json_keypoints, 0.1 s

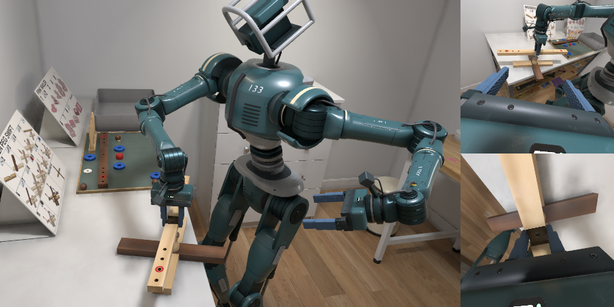R 408 101 123, -5 -1 -100, 80 -60 -4, 36. L 209 426 302, 49 -79 -37, -85 -53 0, 110. Base. Camera 837 882 796, -55 -71 -44, -81 58 10
{"right": {"points": [414.3, 101.8, 242.5, 385.7, 117.6, 123.7, 430.3, 84.0, 121.7]}, "left": {"points": [150.2, 520.4, 347.3, 153.8, 391.6, 302.2, 264.2, 460.2, 302.3]}, "base": [0.0, 0.0, 0.000]}

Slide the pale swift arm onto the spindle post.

{"right": {"points": [416.8, 102.5, 237.4, 400.5, 107.8, 118.2, 416.8, 95.5, 117.2]}, "left": {"points": [150.5, 520.2, 347.4, 154.0, 391.5, 302.4, 264.4, 460.1, 302.4]}, "base": [-0.2, -0.1, 0.000]}
